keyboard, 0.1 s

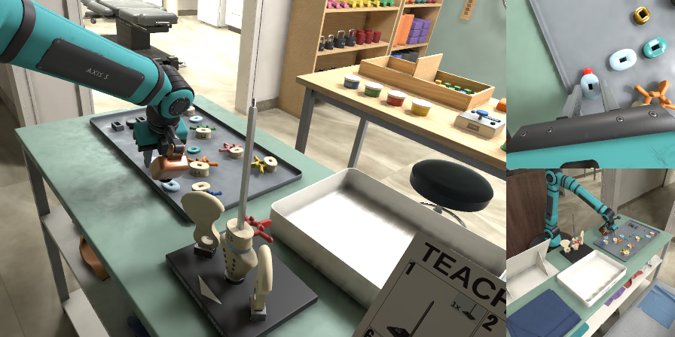R -189 480 793, -20 92 33, 85 1 52, 33. Camera 1268, 5 52 85, 99 -10 0

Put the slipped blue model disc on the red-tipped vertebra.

> d4 r17 s9 q5 x10
